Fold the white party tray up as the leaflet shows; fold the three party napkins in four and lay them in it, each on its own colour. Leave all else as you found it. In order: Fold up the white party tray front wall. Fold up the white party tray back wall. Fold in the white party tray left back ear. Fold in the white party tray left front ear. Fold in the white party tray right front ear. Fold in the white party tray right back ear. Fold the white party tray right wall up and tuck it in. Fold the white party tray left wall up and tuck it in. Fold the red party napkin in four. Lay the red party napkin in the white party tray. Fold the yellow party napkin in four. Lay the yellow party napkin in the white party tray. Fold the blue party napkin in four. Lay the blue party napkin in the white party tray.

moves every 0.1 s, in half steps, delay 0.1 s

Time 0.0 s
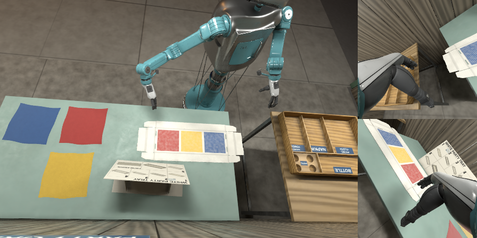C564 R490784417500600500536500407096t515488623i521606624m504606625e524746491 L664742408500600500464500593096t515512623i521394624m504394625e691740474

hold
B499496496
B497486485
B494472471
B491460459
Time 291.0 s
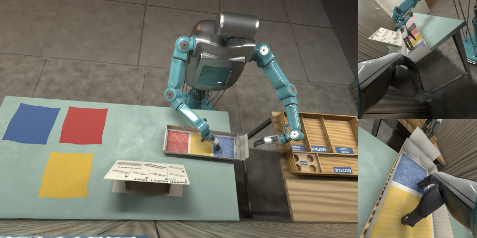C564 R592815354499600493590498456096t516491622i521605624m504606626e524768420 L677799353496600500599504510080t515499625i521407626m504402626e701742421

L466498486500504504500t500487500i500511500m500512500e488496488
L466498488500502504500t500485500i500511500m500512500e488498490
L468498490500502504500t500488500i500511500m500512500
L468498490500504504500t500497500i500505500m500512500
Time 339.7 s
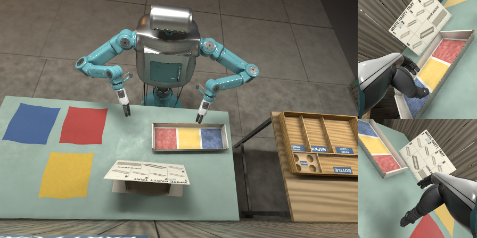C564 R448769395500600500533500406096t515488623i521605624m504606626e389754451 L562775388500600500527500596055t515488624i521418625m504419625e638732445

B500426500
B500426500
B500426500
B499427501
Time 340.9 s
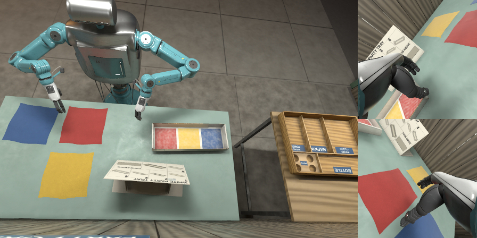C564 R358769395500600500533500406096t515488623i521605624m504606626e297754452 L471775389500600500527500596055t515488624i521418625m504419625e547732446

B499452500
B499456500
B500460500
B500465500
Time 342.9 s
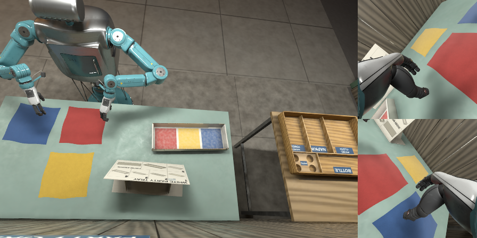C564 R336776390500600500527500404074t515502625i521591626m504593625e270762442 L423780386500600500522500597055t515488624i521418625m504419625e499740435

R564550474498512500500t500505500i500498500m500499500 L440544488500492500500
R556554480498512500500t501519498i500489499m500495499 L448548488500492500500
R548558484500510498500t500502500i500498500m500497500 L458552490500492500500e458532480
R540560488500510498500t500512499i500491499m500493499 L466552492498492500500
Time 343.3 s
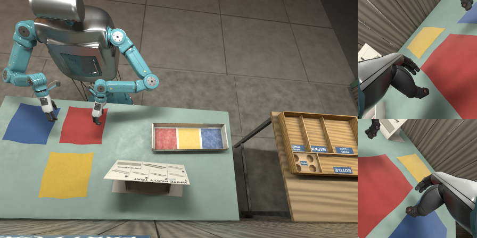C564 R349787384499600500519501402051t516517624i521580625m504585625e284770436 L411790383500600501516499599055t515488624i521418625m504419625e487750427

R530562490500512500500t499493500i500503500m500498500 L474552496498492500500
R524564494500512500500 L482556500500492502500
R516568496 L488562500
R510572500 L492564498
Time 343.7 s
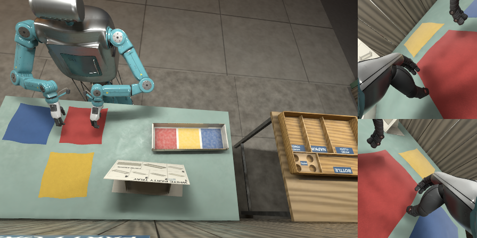C564 R355800382500600501511501401053t515513624i521581625m504581625e291776438 L406802383500600501511499599055t515488624i521418625m504419625e480756425

R502562500 L496556498
R500548500 L500542500
R498526500 L502522500e500502502
L500508500
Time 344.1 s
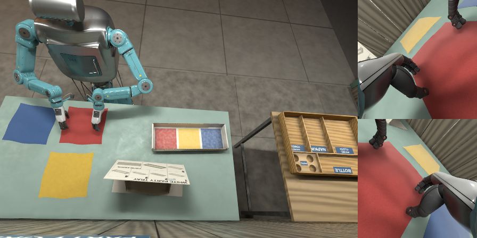C564 R356812382500600501511501401055t515512624i521582625m504581625e291779443 L405812382500600501511499599055t515488624i521418625m504419625e479761428

hold
R500500500
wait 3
R502500500
hold
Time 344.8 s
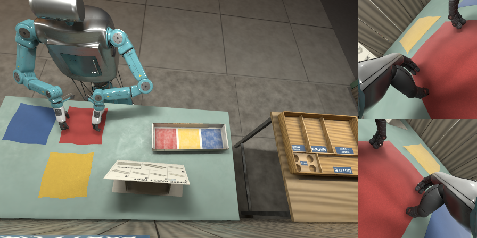C564 R356812382500600501511501401055t515512624i521582625m504581625e291779443 L405813382500600501511499599055t515488624i521418625m504419625e479761428

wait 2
R500502498 L500502500
R500504498 L502504500
R500506500 L502506500
R500508502 L500508500
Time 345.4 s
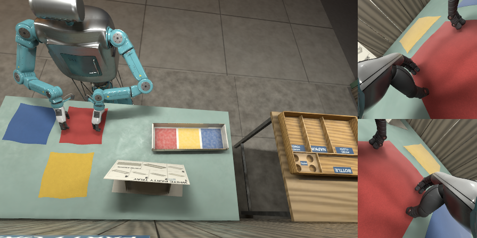C564 R356813382500600501511501401055t515512624i521582625m504581625e291779443 L406813382500600501511499599055t515488624i521418625m504419625e479761428

R500508500 L500508500
R498508500 L500508500
R500508500 L500506500
L500504500
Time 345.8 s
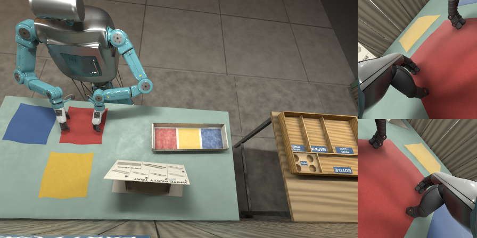C564 R356814382500600501511501401055t515512624i521582625m504581625e291780444 L406815382500600501511500599055t515488624i521418625m504419625e479761428

Lm500499500
R500502500
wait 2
R500504502498500500500 L500506502498500500500
R500504502496500500500 L500508502496500500500
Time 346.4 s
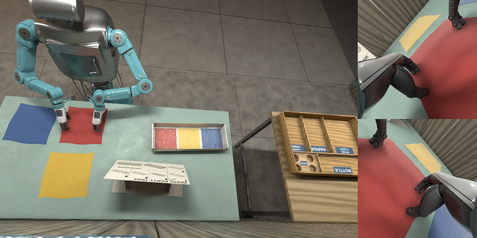C564 R356815382500600501511501401055t515512624i521582625m504581625e291780444 L406815382500600500511500599055t515488624i521418625m504418625e479761429

R500504502m500501501
Rt500500501 Lm501499500
hold
hold
Rt500505500i500495500m500495500 Lt500495500i500505500m500505500
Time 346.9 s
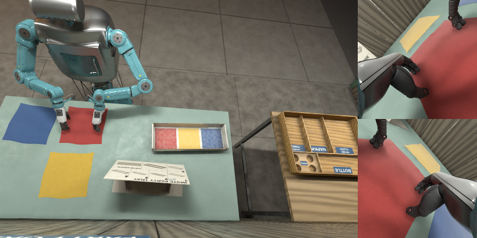C564 R356815383500600499511499401054t515513624i521582625m504582626e291780445 L405815382500600499511501599055t515488624i521418625m505418625e479762429

hold
R500506500498500500500i500495500m500495500 Li500505500
R500506498t500505500i500495500m500494500e496496500 Lt501495500i500505500m500505500
Ri500495500m500494500e496496498 Lm500505500
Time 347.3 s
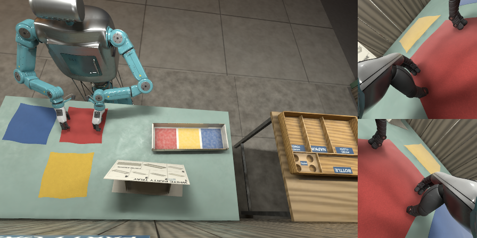C564 R356815383500600499511499401047t514515624i521577625m504577626e291780445 L405815383500600499511501599048t514486624i521423625m505422625e479762429

Ri500495500m500494500 Li500505500
Rt501505500i500495500m500494500 Lt501495500i500504500m500504500
Ri500495500m500494500 Li500504500m500504500
Rt501505500i500495500m500494500 Li500504500m500504500
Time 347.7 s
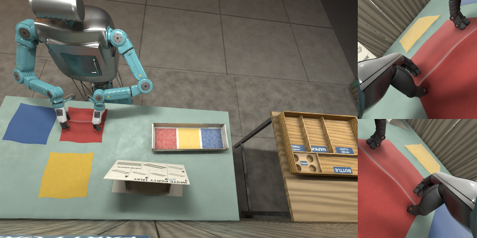C564 R356815383500600499511499401038t514517624i521570625m504569626e291779444 L405815383500600499511501599041t515484624i521429625m505428625e479762429

Rt501505500i500495500m500494500 Lt501495500i500504500m500504500
Rt501506500i500495500m500494500 Li500504500m500504500
Ri500495500m500494500 Lt500495500i500504500m499504500
Rt500506500i500495500m500494500 Li500504500m499504500
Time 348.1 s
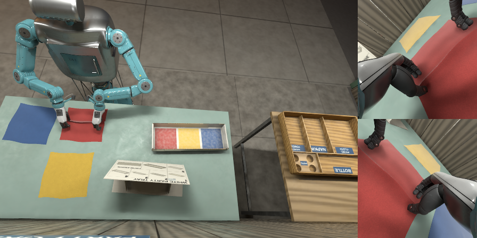C564 R356815383500600499511499401027t515521625i521564625m504562626e291779444 L405815383500600499511501599034t515482624i521434625m505433625e479762429

Rt500506500i500495500m500494500 Lt501495500i500504500m500504500
Rt500506500i500495500m500494500 Lt501495500i500504500m500504500
Rt500507500i500495500m500494500 Lt501495500i500505500m500504500
Rt500507500i500495500m500494500 Lt501495500i500505500m500504500
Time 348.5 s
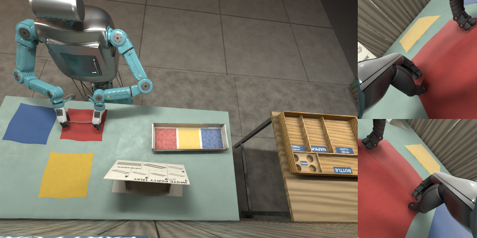C564 R356815383500600499511499401016t515526625i521558625m504555626e291779444 L405815383499600499511501599027t515480624i521438625m504437625e479762429

Rt500507500i500495500m500494499 Lt501494500i500505500m500505500
Rt501507499i500494500m500494499 Li500505500m500505500
Rt501508499i500494499 Lt500494500i500505500m500505500
Rt500508499i500494498 Lt500494500i500505500m500505500
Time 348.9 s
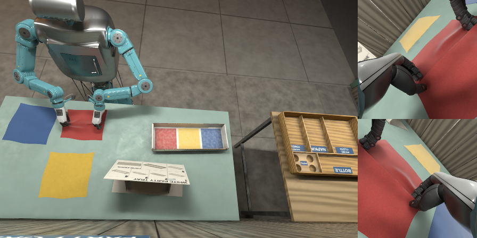C564 R356815383500600498511498401005t515531625i521553626m504549626e291779444 L405815383499600499511501599017t515476624i521444626m504443625e479762429

Rt500506499i500497499m500498499 Lt500494500i500506500m500505500
Rt501510497i500495498m500496498 Lt500493500i500506499m500505500
Rt501511497i499494498m500495498 Lt500493500i500506498m500505500
Lt501492500m500505500
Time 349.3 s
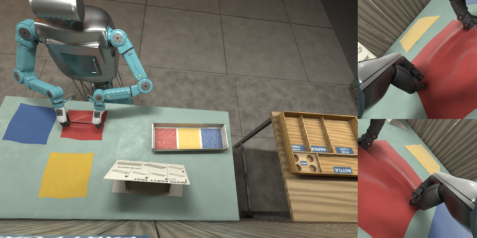C564 R356815383500600498511498401000t516535624i521549625m504548626e291779444 L405815383499600499511501599007t515472625i521450625m504449626e479762429

Lt500491500
Lt501493498i500499500m500502499
Lt501488497i499504499m501504498
Lt501485496i499507498m501505498
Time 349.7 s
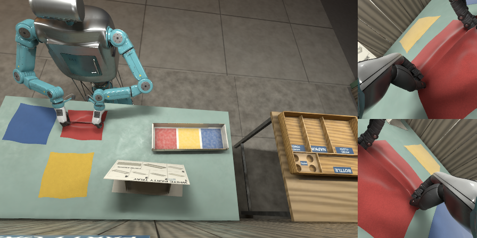C564 R356815383500600498511498401000t516535625i520548625m504547626e291779444 L405814383499600499511501599005t515471626i521450625m504450626e479762429

hold
hold
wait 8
R498504500 L502506500
R498498500 L502502498
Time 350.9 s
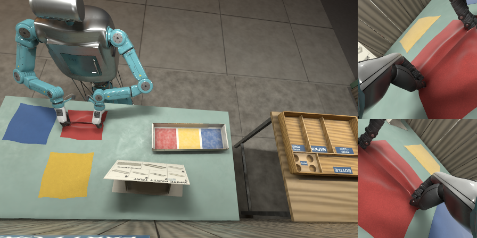C564 R356815383500600498511498401000t516535625i520548625m504547626e291779444 L405815382500600499511501599001t517468625i521453625m504451626e479762429

R498492498 L502494498m500504498
R500484498i500495498 L502486500498500500500
R500480498 L500480500
R500480500 L500480500498500500500
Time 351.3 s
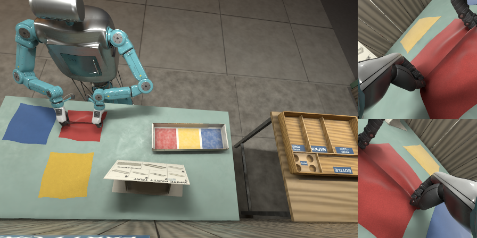C564 R356813382500600498511498401000t516535625i521549625m504546625e291779444 L406813383500600498511502599000t516467625i521453625m504453625e479761429

R500480500498500500500 L500480498
R500480500 L502480500
R498480500 L500480500
R498480500 L500482500
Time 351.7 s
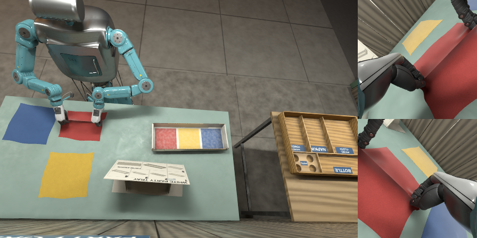C564 R356808382500600497511497401000t516535625i521549625m504546625e291778443 L406808382500600498511502599000t516467625i521453625m504453625e480760428

R498484500 L500486500498500500500
R500490498 L500490500
R500494498 L500494500
R500498500
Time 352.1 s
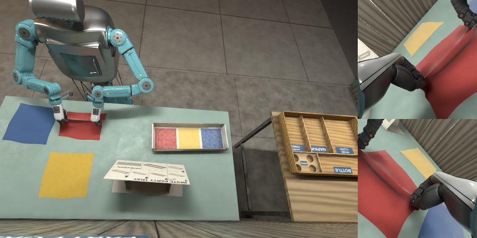C564 R356805382500600497511497401000t516535625i521549625m504546625e291778442 L406806382500600497511503599000t516467625i521453625m504453625e480759428

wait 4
L502502500
hold
hold
hold
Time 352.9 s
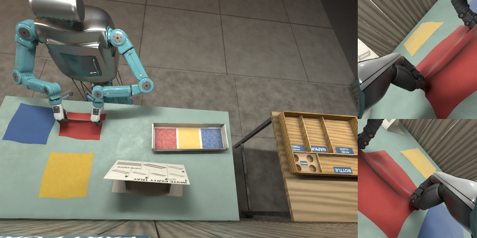C564 R356805382500600497511497401000t516535625i521549625m504546625e291778442 L406806382500600497511503599000t516467625i521453625m504453625e480759428

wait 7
R500494496498500498500 L500494498498500500500
R500486494494500498500 L502484496496500500500
R500476492492500500500 L502474492494500500500
R498468492492500500500 L500468490492500500500e504486492
R498466490492500500500 L500466488490500502500e504484490
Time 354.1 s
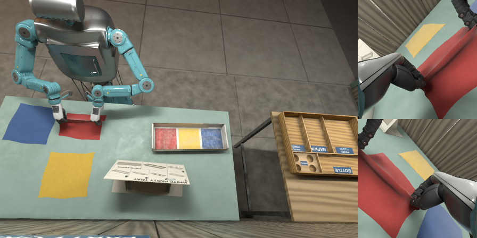C564 R356802381501600494510494401000t516535625i521549625m504546625e291777441 L406803381499600494511506599000t516467625i521453625m504453625e480758427

R500464488490500498500 L502464488490500502500
R502464488490500498500 L502466490492500500500
R500462490490500500500 L502464490490500500500
R498464492490500500500 L500464490490500502500
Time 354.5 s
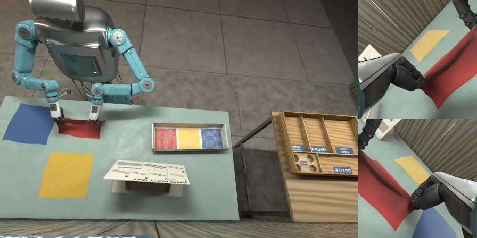C564 R356795379502599487510487401000t516535625i521549625m504547625e291776439 L406795379499599487511513599000t516467625i521453625m504453625e481756425

R500464490490500498500e496488486 L498464488490500502500
R500466488490500498500 L500466488490500500500
R500466488492500500500 L500466490492500500500
R500472492494500500500 L502472492494500500500
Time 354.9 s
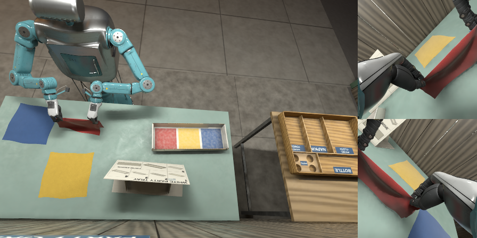C564 R356787376502598480510480403000t516535625i521549625m504546625e290774436 L406788376498598480510520597000t516467625i521453625m504453625e481754424

R500480494494500500500 L500480494494500500500
R500490496 L500490496
hold
R500500500
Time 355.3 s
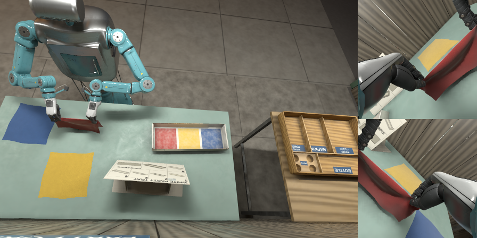C564 R356783375502597476510476403000t516535625i521549625m504546625e291773435 L406783375498597476510524597000t516467625i521453625m504453625e481753424

hold
hold
hold
hold
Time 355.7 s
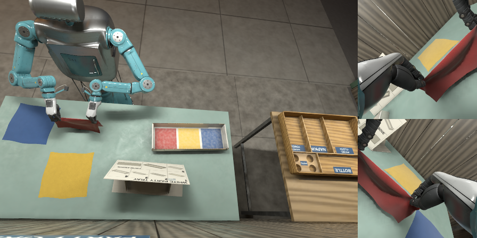C564 R356783375502597476510476403000t516535625i521549625m504546625e291773435 L406783375498597476510524597000t516467625i521453625m504453625e481753424

hold
hold
hold
hold
R500506502 L500506502
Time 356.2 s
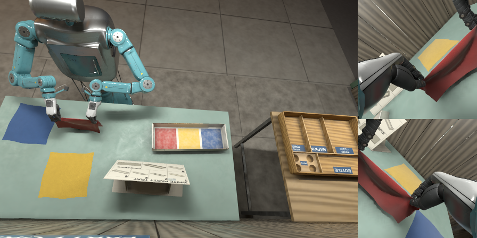C564 R356783375502597476510476403000t516535625i521549625m504546625e291773435 L406783375498597476510524597000t516467625i521453625m504453625e481753424

R500514504 L500514502
R500522504498500500500 L500522504498500500500
R500528506 L500526506
R500528510 L502526510498500502500
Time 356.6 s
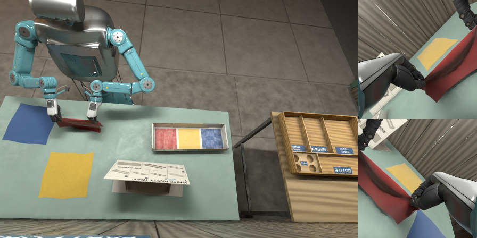C564 R356786375502597476510475404000t516535625i521549625m504546625e290774436 L406786375498597476510525596000t516467625i521453625m504453625e481754425

R500524512498500500500 L502524514498500502500
R500522516496500498500 L500522518496500500500e506508512
R500520520494500498500 L500520520494500500500e504508510
R500518524494500500500 L500518524494500500500
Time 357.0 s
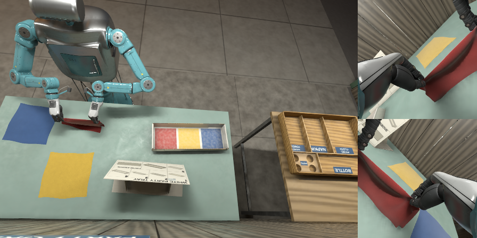C564 R356791378503596474510473404000t516535625i521549625m504546625e289776441 L406791378497596473510527596000t516467625i521453625m504453625e482756427

R500518526494500500500 L500518528496500500500
R498516526494500500500 L500516526496500500500
R498518528496500500500 L500516526494500500500
R498518526496500500500 L500518524494500500500
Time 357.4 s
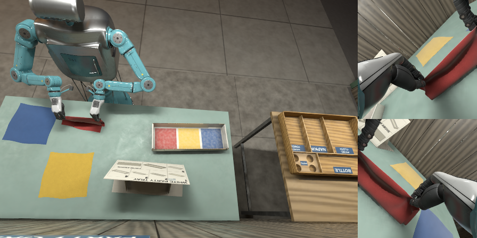C564 R356795383503595469510469405000t516535625i521549625m504546625e287779446 L406795384497595470510530595000t516467625i521453625m504453625e483759430

R500520524494500500500 L500520524496500502500
R500520524494500500500e490502524 L500520522496500502500
R500520524496500498500e490502522 L500518522494500500500
R500518524496500498500e492504524 L500520522494500500500
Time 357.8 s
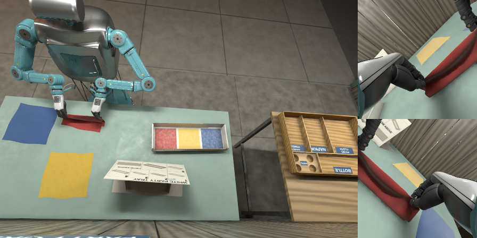C564 R356799388503594466510466407000t516535625i521549625m504546625e285780452 L406799388496594466510534594000t516467625i521453625m504453625e484762434

R500518524494500500500e494506524 L500520522494500500500
R500516524494500500500 L502518524496500500500
R500518524494500500500 L500516524496500500500
R500518524 L500518524494500500500
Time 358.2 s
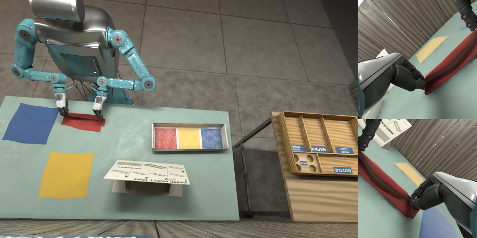C564 R356802393504593462510462408000t516535625i521549625m504546625e283781457 L406803393496593463510538592000t516467625i521453625m504453625e484765437

R500520526496500500500 L500518524494500500500
R500518526494500498500 L500518524494500500500
R500518526494500498500 L498518524
R500518524494500500500 L498518526496500502500e500508512
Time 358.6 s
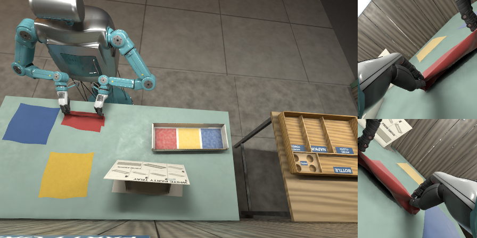C564 R356806399505591459509459409000t516535625i521549625m504546625e282782463 L406806398496591459510542590000t516467625i521453625m504453625e484768441

R500518524 L500516526496500502500
R500516526496500500500 L502516526496500500500
R498516526 L502516526496500500500
R500514526496500500500 L502514528496500500500
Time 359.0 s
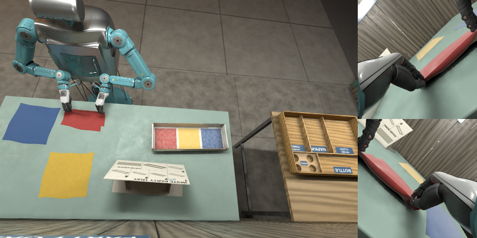C564 R356809404504590456509456411000t516535625i521549625m504546625e281782468 L406810403495590456509544589000t516467625i521453625m504453625e484770444

R500514526 L502512526496500500500
R500510520498500500500 L502512522
R498506514498500500500 L500508514
Re496498500 L500504508
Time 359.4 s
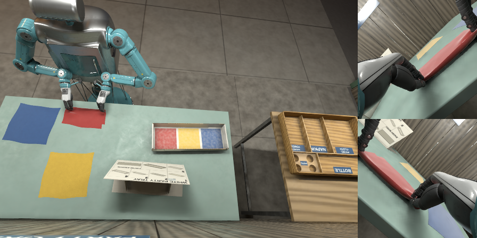C564 R356812408505589454509454412000t516535625i521549625m504546625e280782472 L406812408495589454509546588000t516467625i521453625m504453625e484772448

R500502502
L500500500
R500500500
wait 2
L500500500498500500500m500503499
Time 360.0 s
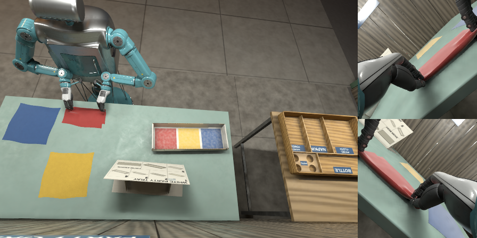C564 R356812409505589454509454412000t516535625i521549625m504546625e280782472 L406812409495589454509546588000t516467625i521453625m504453625e484773448

Rt500504498i500502500m500504500 Lt500494498i500498500m500496500
Rt500494499i500514501m500517501 Lt500504499i501485502m500486501
Rt499487500i500522501m500522501 Lt499511500i500478502m500481501
Rt499486501i500520500m500517500 Lt499513500i500478500m500479500
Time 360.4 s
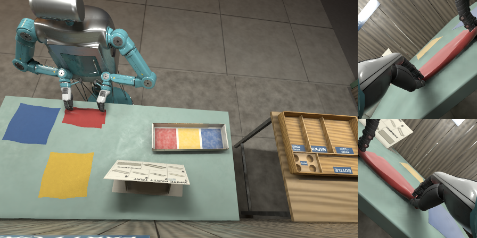C564 R356812409504589454509454412007t516534624i521556625m504556626e280782472 L406812409495588453509547588006t516467624i521446626m504445626e484773448

Rm500512499
Rt500496500 Li500494499
hold
Lt500503500
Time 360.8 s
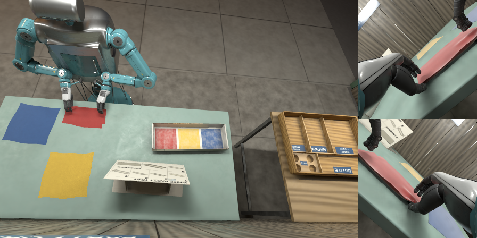C564 R356812409504589454509454412034t515523624i521572625m504572625e280782472 L406812409495588453509547588033t515476624i521428625m504428625e484773448

Lt500504500
Rt500499500
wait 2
Rt501498500 Lt501504501
L500500500
R500496504 L500492506502500500500
R500492506 L500484510504500500500
R500492504t500500501 L500484508t500501500
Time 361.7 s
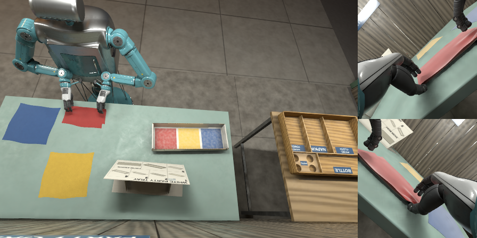C564 R356812409505589454509454412036t516521624i521572625m504572625e280782472 L406812409495589454509546588037t516480624i521428625m504428625e484773448

Rt499501500 Lt499498500
R500500500502500500500
hold
Lt500499500
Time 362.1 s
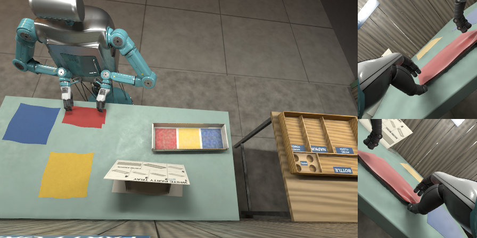C564 R356811410505589454509454412035t515521624i521572625m504572625e280782473 L406810410495589455509545589036t515480625i521428625m504428625e484773449

hold
hold
hold
L498500498
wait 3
R500496498e504498512 L500496500e502500514
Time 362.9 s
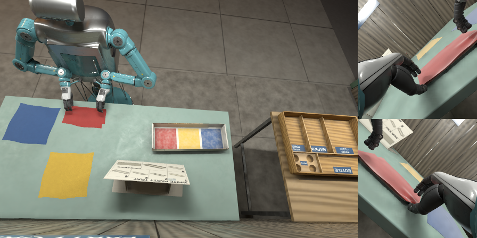C564 R356811410505589455509454412035t515522624i521572625m504572625e280782473 L406810410495589455509545589036t515479625i521428625m504428625e484773448

R500482498e514494542 L500484500e504500550
R502466502498500500500e524482568 L502468502e504494580
R502452502e530472574 L502452504498500500500e498486590
R500444500e534468570 L500444502e492480586
